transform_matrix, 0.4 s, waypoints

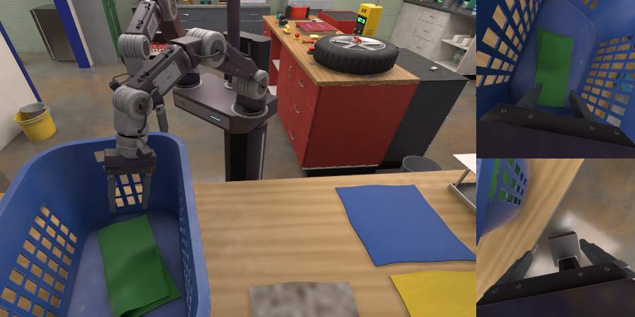R 405 45 1108, 0 0 -100, 0 -100 0, 110. L 630 244 1069, 35 8 -93, 86 -42 29, 63. Camera 779 731 1570, -60 -50 -63, -65 76 1
right matrix: 1.000 0.000 -0.002 0.405 0.000 -1.000 -0.002 0.045 -0.002 0.002 -1.000 1.108; gripper: 0.110
left matrix: 0.371 0.859 0.353 0.630 0.904 -0.421 0.075 0.244 0.213 0.291 -0.933 1.069; gripper: 0.063

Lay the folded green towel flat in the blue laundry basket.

right matrix: 1.000 0.000 -0.001 0.405 0.000 -1.000 -0.001 0.045 -0.001 0.001 -1.000 1.108
left matrix: 0.370 0.872 0.321 0.631 0.898 -0.425 0.117 0.256 0.239 0.245 -0.940 1.047
